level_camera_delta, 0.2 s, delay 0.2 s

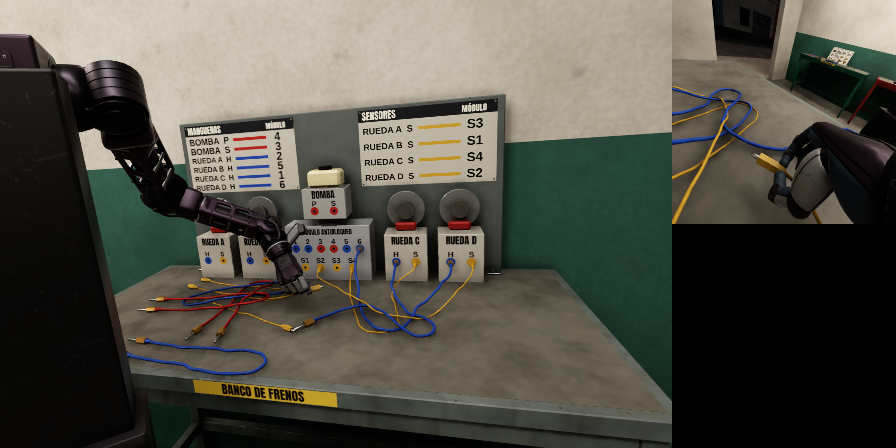R -94 376 884, 43 90 7, 16 0 -99, 1, tips 15 27 90, 16 44 91, 5 37 53, -8 35 47, -18 35 43. Base. Camera 423, -2 22 97, 100 7 0

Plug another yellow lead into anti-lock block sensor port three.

R512494521499467500499t502512494i502489492m500500500r500500500l500500500 B500500500
